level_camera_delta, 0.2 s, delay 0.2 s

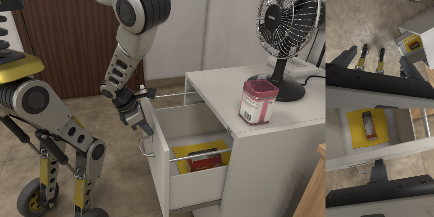R -47 489 629, 46 88 11, 24 0 -97, 0. L -222 20 1103, 0 100 0, 86 0 -52, 110. Camera 767, 0 53 85, 100 1 0

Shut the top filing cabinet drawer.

R543500510500500499502 L500500500
